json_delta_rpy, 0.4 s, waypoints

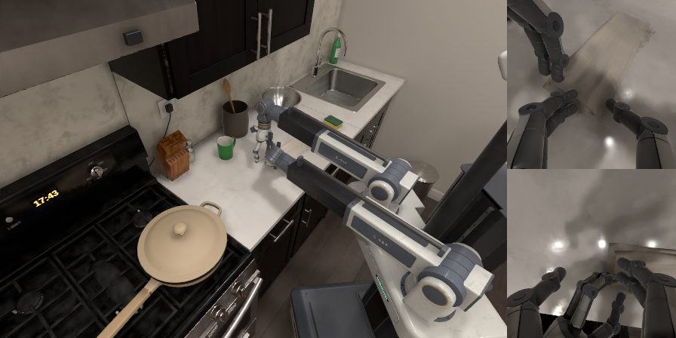R 437 -556 61, 3 23 -97, -72 -67 -17, 73, tips 0 -46 146, 12 45 147, -12 44 147. L 365 -533 25, -22 -61 -76, -94 33 0, 39, tips 0 29 145, 12 -27 147, -12 -27 147. Camera 610 447 952, -9 -71 -69, -99 11 2

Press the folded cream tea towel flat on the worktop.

{"right": {"position": {"x": 0.0, "y": -0.1, "z": 0.0}, "thumb": {"thumb_x": 0.0, "thumb_y": -0.2, "thumb_z": -0.1}, "index": {"index_x": 0.0, "index_y": 0.0, "index_z": 0.1}, "middle": {"middle_x": 0.0, "middle_y": 0.5, "middle_z": 0.0}}, "left": {"position": {"x": 0.1, "y": 0.7, "z": -6.6}, "thumb": {"thumb_x": 0.0, "thumb_y": -0.3, "thumb_z": 0.0}, "index": {"index_x": 0.0, "index_y": -0.2, "index_z": 0.1}, "middle": {"middle_x": 0.0, "middle_y": 0.2, "middle_z": 0.0}}}
